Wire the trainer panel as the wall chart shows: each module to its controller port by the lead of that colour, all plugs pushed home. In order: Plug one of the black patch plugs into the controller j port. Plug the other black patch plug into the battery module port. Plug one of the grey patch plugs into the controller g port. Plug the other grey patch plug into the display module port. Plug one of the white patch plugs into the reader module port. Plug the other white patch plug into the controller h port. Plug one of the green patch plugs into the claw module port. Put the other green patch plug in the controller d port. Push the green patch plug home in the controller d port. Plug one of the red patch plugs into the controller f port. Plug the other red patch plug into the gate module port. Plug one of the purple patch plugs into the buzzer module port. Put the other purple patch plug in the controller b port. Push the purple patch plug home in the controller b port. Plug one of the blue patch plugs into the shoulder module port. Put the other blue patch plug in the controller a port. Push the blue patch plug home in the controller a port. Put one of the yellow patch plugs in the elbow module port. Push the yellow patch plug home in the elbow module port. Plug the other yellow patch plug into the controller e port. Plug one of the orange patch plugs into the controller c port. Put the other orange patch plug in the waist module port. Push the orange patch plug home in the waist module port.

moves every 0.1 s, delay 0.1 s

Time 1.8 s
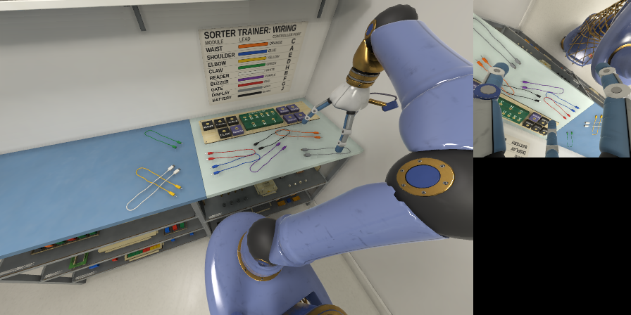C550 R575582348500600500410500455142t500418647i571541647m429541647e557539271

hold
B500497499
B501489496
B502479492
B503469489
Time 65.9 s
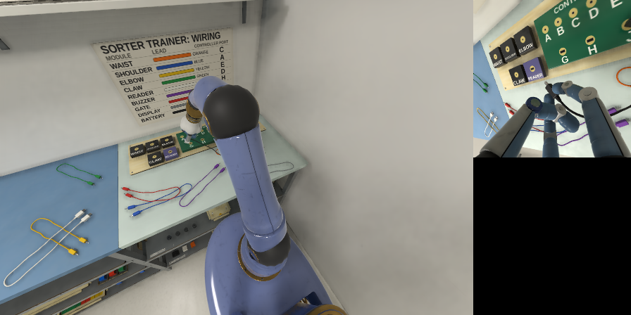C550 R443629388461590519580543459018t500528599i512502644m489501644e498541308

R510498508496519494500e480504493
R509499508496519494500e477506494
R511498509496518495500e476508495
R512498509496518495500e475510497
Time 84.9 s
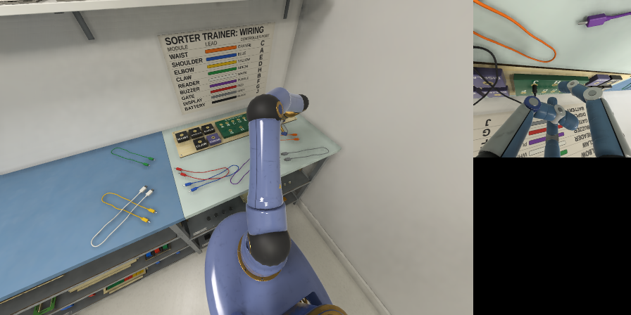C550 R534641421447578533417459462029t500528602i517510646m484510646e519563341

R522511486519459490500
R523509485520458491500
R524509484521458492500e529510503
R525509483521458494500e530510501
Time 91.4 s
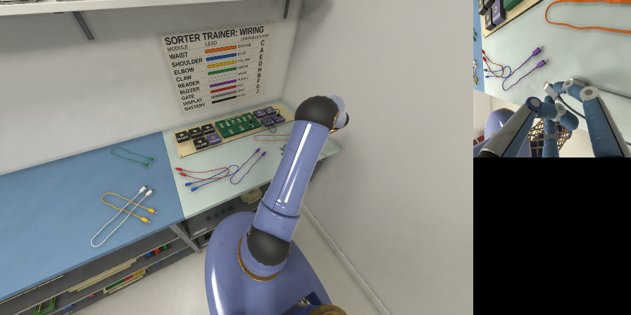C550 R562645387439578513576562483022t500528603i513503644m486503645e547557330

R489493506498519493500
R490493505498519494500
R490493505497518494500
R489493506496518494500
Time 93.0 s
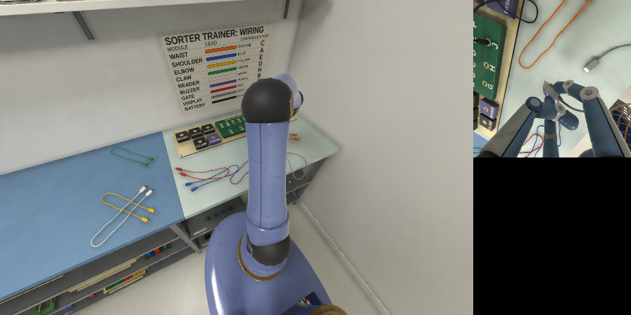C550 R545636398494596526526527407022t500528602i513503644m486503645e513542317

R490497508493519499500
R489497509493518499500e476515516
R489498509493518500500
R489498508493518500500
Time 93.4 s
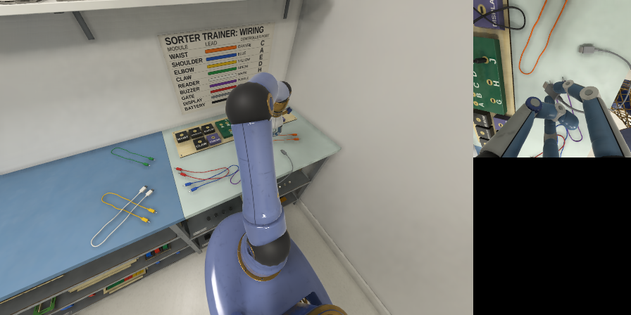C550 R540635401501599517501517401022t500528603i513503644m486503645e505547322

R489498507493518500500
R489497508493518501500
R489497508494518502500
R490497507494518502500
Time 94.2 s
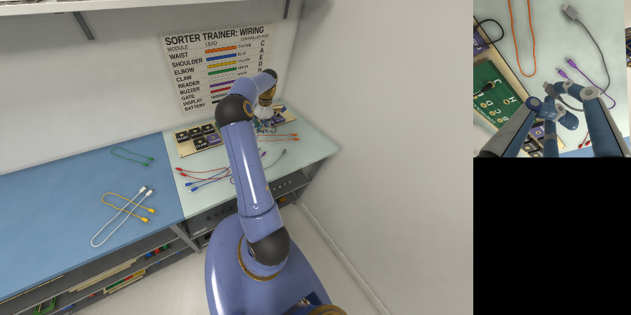C550 R531632407501600496450497414022t500528602i513503644m486503645e499560335

R491499506495518504500
R491499507495518505500
R491499507495518505500
R491499507495519506500
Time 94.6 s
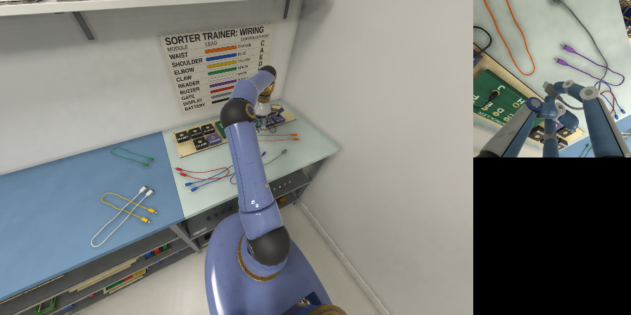C550 R526632410494599489429488430022t500528602i513503644m486503645e502566341

R490499507496518506500
R490498507496518506500
R491498508497518506500e513505506
R491498507497518507500
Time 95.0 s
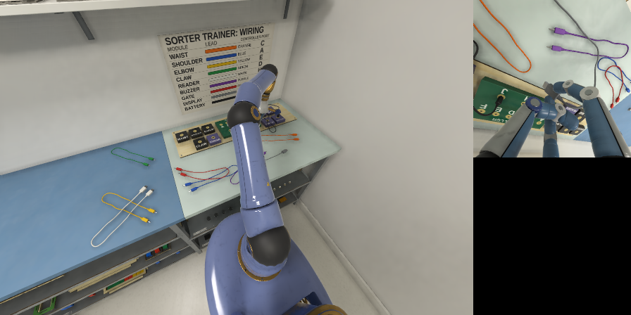C550 R522631412483597485415478453022t500528602i513503644m486503645e506571345

R491498506498518507500
R490499506498518507500
R490499507498518507500
R491500506499518507500
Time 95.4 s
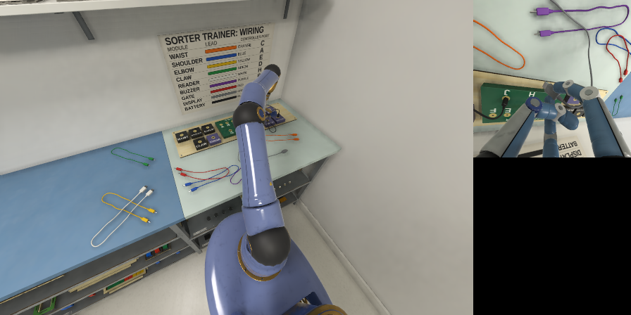C550 R518630416470595488408468478022t500528603i513503644m486503645e509572346

R491500506499518507500
R489498506500519507500
R489498506500519507500
R489499505501518507500
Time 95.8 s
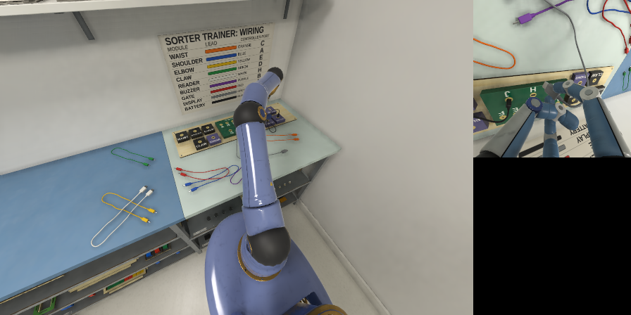C550 R513630418459591496409459503022t500528602i513503644m486503645e509570345

R490500506501518507500
R490500506502518507500
R490501506502518506500
R490500505502518506500
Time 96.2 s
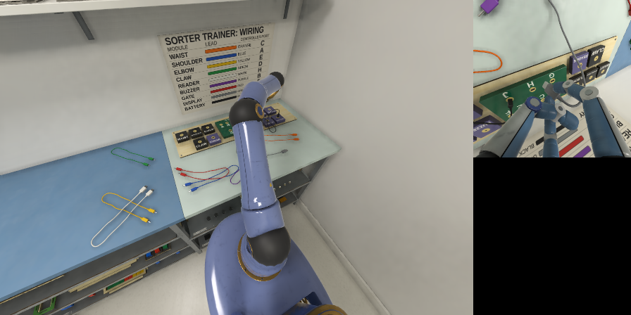C550 R508630421450586509418450526022t500528602i513503644m486503645e506566342

R490500505502518506500
R490500505503518506500
R491501505504517506500
R495500503503511503500
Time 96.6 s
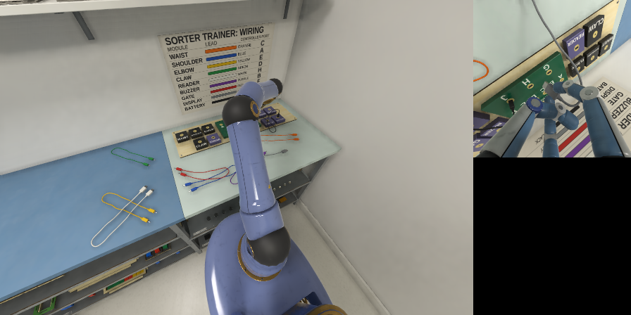C550 R504630424447581525432442545022t500528602i513503644m486503645e502561337

hold
hold
R500500500
hold
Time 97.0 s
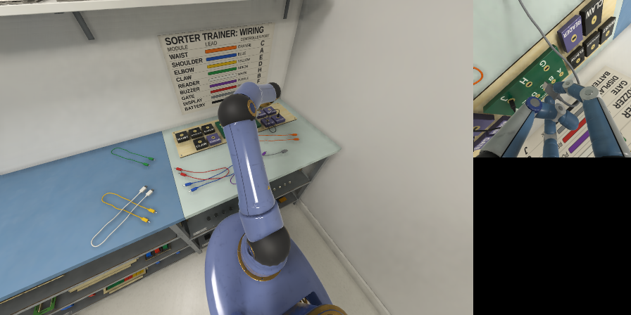C550 R503630425448579533438439549022t500528602i513503644m486503645e500559335

hold
R499500500
hold
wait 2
R495501502502507503500
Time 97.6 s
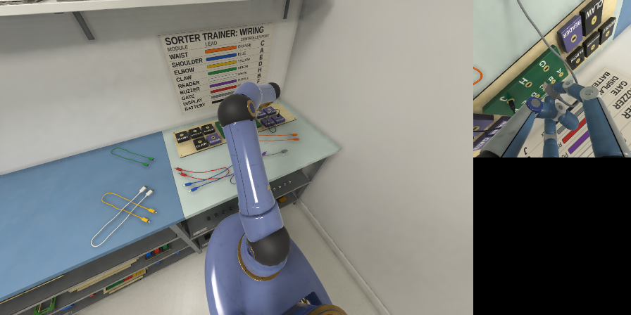C550 R502630425448579533438439549022t500528602i513503644m486503645e500559335

R491502505503515505500
R488503505504518505500
R487505506505518505500
R486508507505519504500
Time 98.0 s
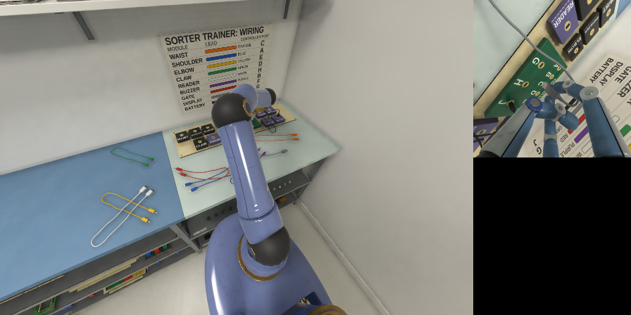C550 R499631428451574546453433557022t500528602i513503644m486503645e497557331

R485510508506518504500
R484519509506517503500
R484529508505515503500
R490532505503509501500
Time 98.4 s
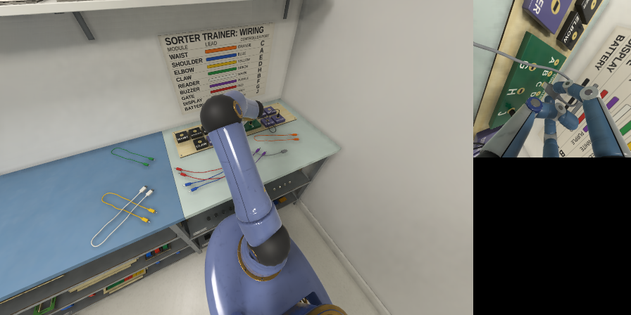C550 R492638432460567563472426561022t500528602i513502644m486503645e491555327

R496528501501503500500
R500517500
hold
hold
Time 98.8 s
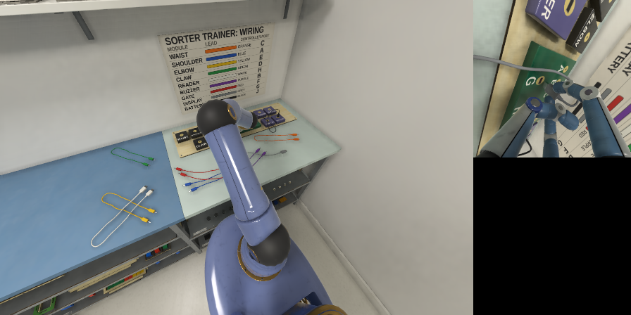C550 R491647432463566566476425561022t500528602i513502644m486503645e488560329

R500500500
Rt500500499i490500499m510499499
Ri485497492m515496492
Rt500500501
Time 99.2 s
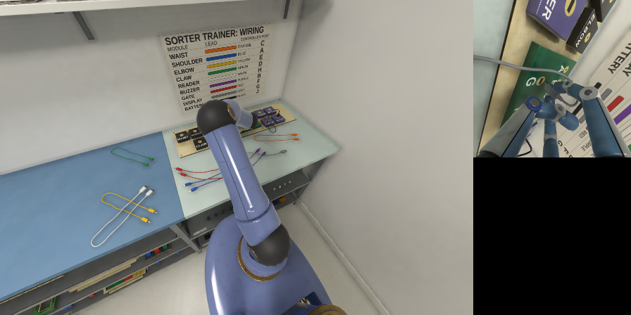C550 R491647432463566566476425561022t500528602i514503645m485504646e488560330

Rt500500501
Rt500499498i486499493m515498492
hold
hold
hold
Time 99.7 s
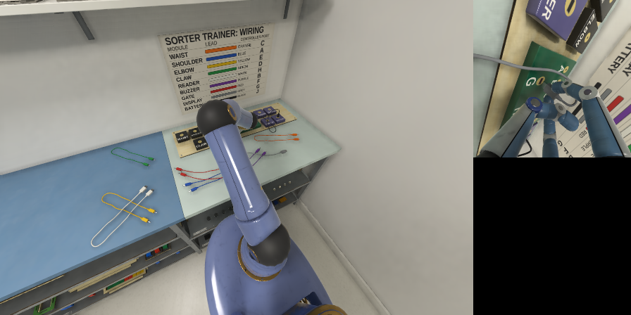C550 R491647432463566566476425561021t500527600i513501643m485502644e488560330

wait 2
R499500500502501501500e495502499
R499501500505502501500
R499502500506503501500
R500502501506503501500
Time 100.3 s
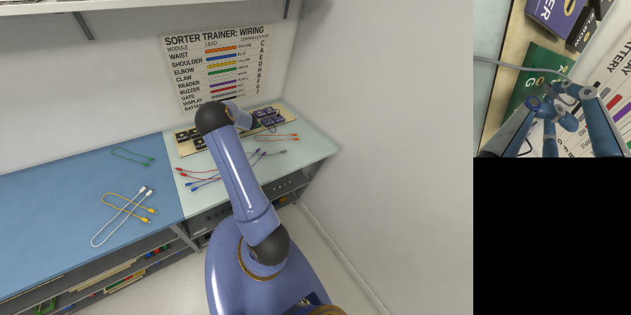C550 R491648433464563568477423559021t500527600i513501643m485502644e487561329

R500503500
R500504499
R500504499
R500504500
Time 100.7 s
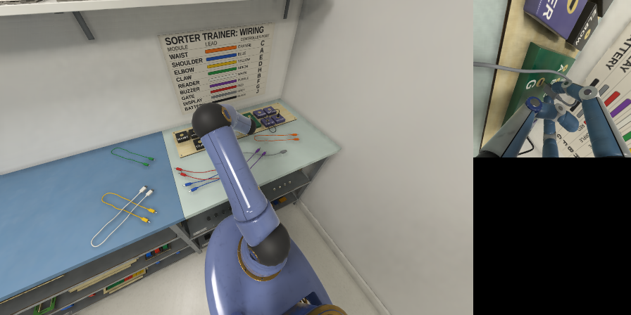C550 R490649433465559573479420556021t500527600i513501643m485502644e485562329

R500503501
R500502501
R500502500
hold
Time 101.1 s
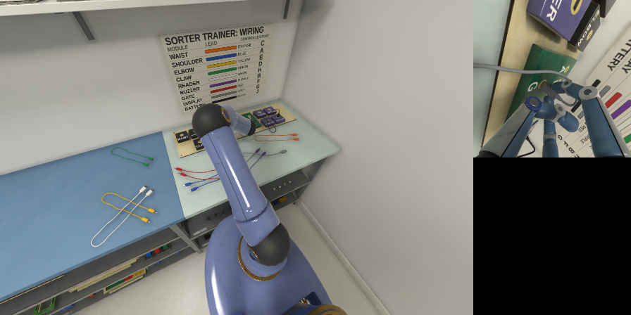C550 R490650433465559573479419556021t500527600i513501643m485502644e485563330

hold
hold
Rt500500499i485497492
hold
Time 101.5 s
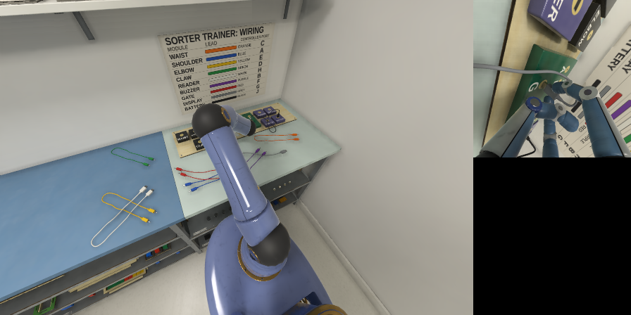C550 R490650433465559573479419556021t500527600i513501643m485502644e485563330

hold
hold
Ri485498492
Rt500500501
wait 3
R500502501
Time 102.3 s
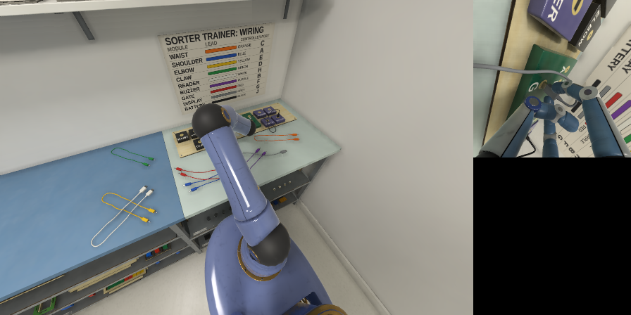C550 R490650433465559573479419556021t500527600i512501643m485502644e485563330

R501503501
hold
hold
hold
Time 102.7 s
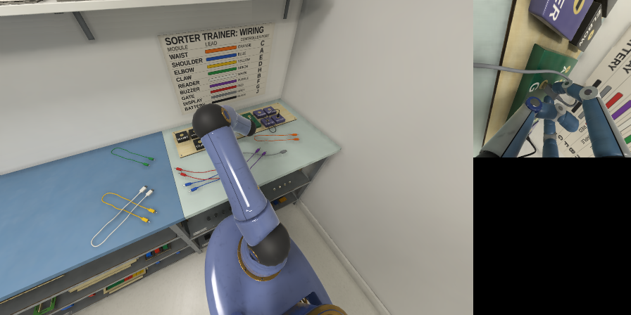C550 R491651433465559573479419556021t500527600i513501643m485502644e485563331

R499502501495500498500
R499501501490500495500
R500501501488499494500
R500501501489499495500
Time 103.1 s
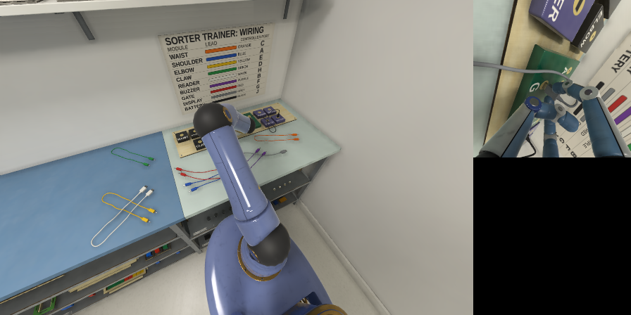C550 R490651433467565569477424561021t500527600i513502643m485503644e486562330

R500501501493500497500
hold
hold
hold
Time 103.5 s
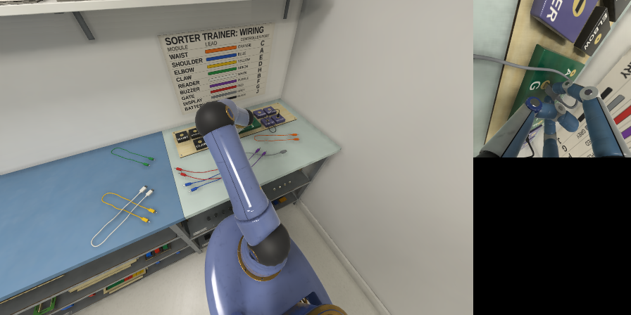C550 R490651433469573562473431568021t500527600i513502643m485503644e487561330

R501504499
R501506498
R501507498
R500508499
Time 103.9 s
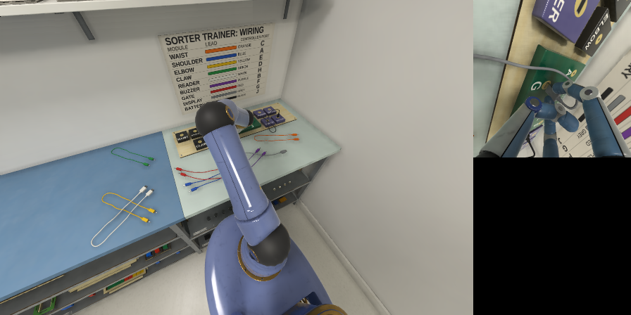C550 R491651433469572562474431568021t500527600i513502643m485503644e487561330

R500509499
R499509500
hold
hold
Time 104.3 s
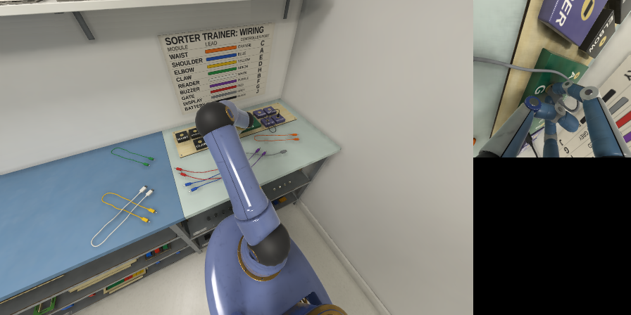C550 R491653432469572562474431568020t500527600i512502642m486504644e487562331

hold
hold
R499506500
R499508500
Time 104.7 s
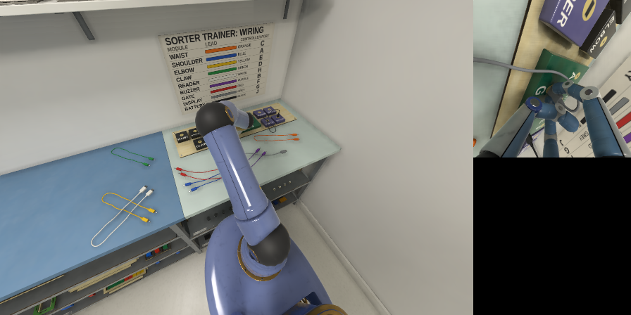C550 R491653432470572562474431568021t500527600i512502642m485504644e487562331

hold
R499507501
hold
hold
R499507501
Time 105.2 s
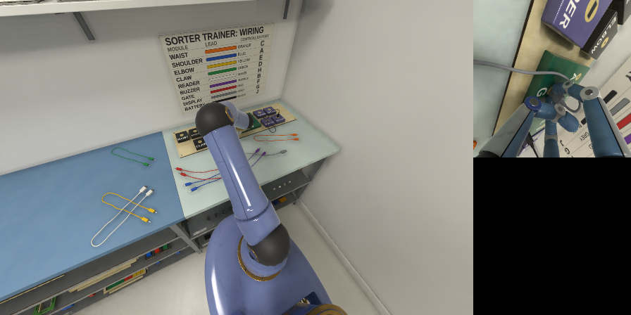C550 R491654432470572562474431567021t500527600i512503642m485505644e486563332

hold
R499508500
hold
R499507501t500500499
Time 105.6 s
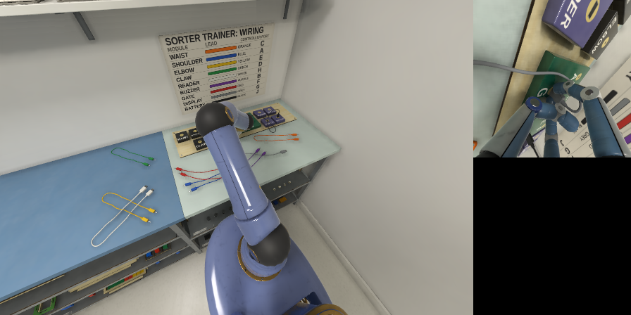C550 R491655432470572562474431567022t500527600i513503643m486506644e486563332

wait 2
Rt500500501
R499506501
R499501501t500501502
R499497501
R499496501
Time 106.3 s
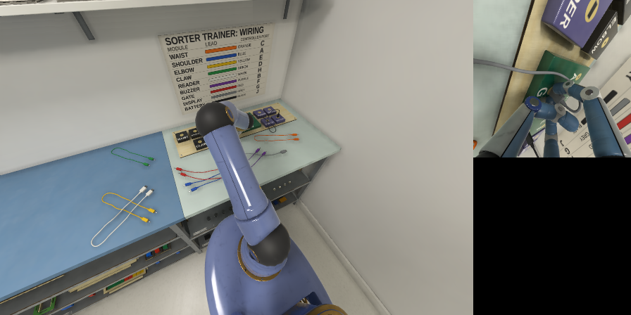C550 R491654432470573562473431568022t500528601i513502642m485505644e487562331

hold
hold
hold
Rt500499498i506504499m494504499
Rt500499499
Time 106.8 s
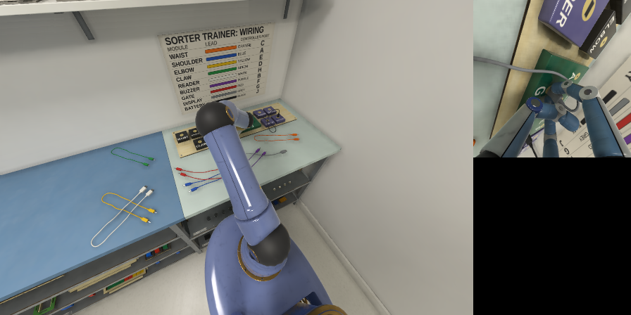C550 R491654432470573561473432568022t500528601i512500642m485503644e487562331

Ri506504499
Rt500500501i506504499m493505500
Ri507507503m497504502
Rt500501502i503506504m500503503
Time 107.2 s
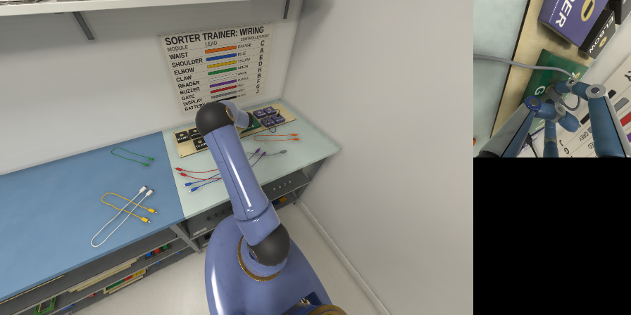C550 R491653432470573561473432568031t500528600i519505641m478508643e487562331

Ri499504503m503502502
Ri498502503m503501502
hold
Ri500501502
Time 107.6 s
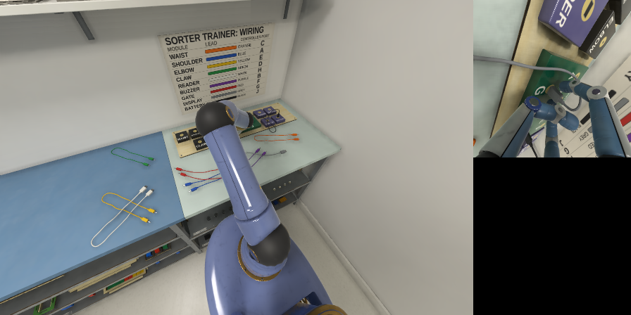C550 R491653432470573561473432568034t500529602i519511645m479511647e487562331

hold
hold
R500496501
R500492502
R499489502
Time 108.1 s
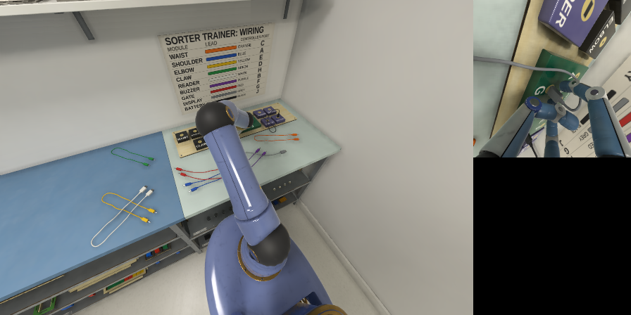C550 R491653432470573561473432568033t500529602i519511646m480511647e487562330

R499489502
R500492501
hold
hold
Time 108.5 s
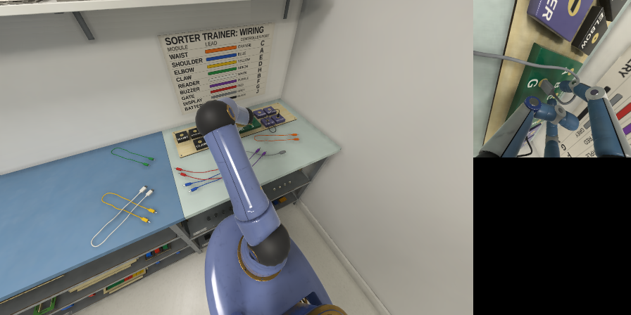C550 R490649433470573561473432568034t500529602i519511646m480511647e487560329

hold
Ri494497501m507497500
Ri487493494m513493494
Ri487493493m513493493
